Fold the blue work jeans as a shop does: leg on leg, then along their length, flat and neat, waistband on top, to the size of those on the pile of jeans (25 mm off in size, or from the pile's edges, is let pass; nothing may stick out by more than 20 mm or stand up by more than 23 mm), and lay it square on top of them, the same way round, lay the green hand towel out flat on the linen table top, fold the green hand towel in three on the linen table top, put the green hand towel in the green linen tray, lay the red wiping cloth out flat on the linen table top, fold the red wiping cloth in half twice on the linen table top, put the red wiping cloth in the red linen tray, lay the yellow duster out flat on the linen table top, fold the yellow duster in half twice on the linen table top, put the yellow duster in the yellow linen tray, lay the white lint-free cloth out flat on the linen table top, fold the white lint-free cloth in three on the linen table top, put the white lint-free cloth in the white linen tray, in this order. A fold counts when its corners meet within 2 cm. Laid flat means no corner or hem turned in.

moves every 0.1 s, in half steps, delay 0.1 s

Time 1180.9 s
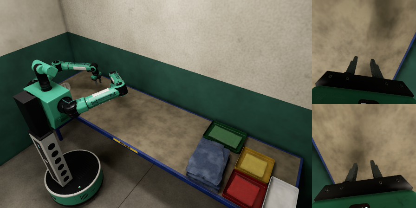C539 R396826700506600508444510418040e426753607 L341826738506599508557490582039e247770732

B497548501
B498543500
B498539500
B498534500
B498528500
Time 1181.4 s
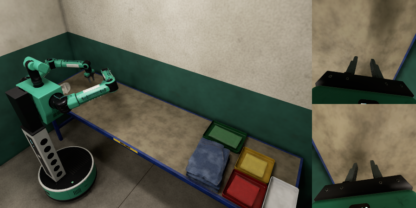C539 R377826712506600508444510418040e404753620 L322826750506599508556490582039e226770745

B499522500
B499517500
B499512500
hold
hold
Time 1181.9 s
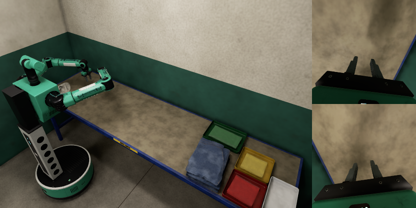C539 R367827718506600508444510418040e395753626 L312826756506599508556490582039e216770751

hold
hold
hold
hold
R501494487506502505500 L480502499500496500500
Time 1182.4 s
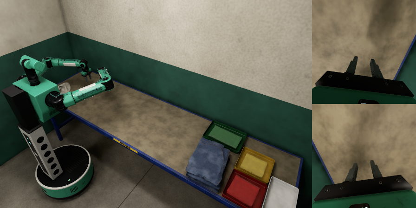C539 R368827718505600508444510418040e394753626 L312826756506599509556490582039e216770751

R507490475512504514500 L460508499498492501505
R511488463517506520500 L443512498497488500500
R512486458520506522500 L431516499497484500500
R514484456522506524500 L427518500498484501500
R515482458523506526503 L427518500497484502500
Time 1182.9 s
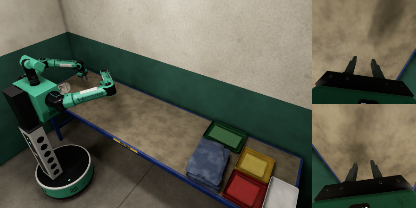C539 R370824710491597522439512422040e401756612 L299830756505600508548491587044e205772752

R515484458523508526500 L428516502496484501500
R514484456522508524496e516522411 L427516500497484500500e435502494
R512482455522506524500e510522410 L424518499498484501500
R512482455523506526500e505526413 L426518498497484502500
R513482456523506526500 L428518499496484501500
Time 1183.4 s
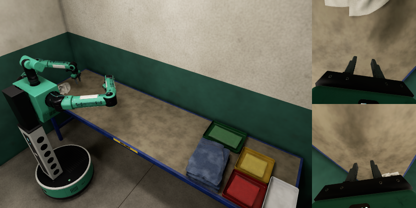C539 R374820698472586542431512429039e406763586 L279835756503600506534493594044e186773750

R513482456521506527500 L428518502496484501504
R514482456521506527500 L428522502497484502500
R515480455522508524500 L430526500498486501497
R515480455522508524503 L434536500498488501500
R515478455523506526500 L437542497497490502500
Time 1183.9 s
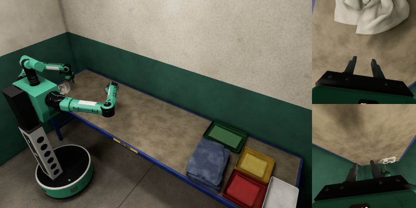C539 R379815687457567561424509436039e405770562 L261841756502600503520496598045e169775745

R517480454523506526500 L442550497497492502500
R517480454522506524494 L447552498498494501500
R517480454522506524500 L447554498498494501500
R516478457522506524500 L450550498498494501500
R514482464519506521500 L458540500498494501500
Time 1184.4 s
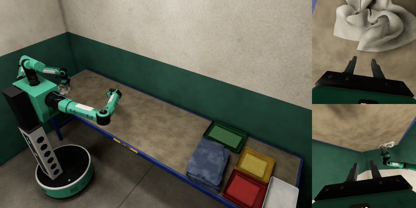C539 R383810676449545574419504442036e399773543 L247854756501600501514499599045e157779740

R509486474513504515500 L470528499
R504492485506502508500 L486516498
hold
L499498498
hold
hold
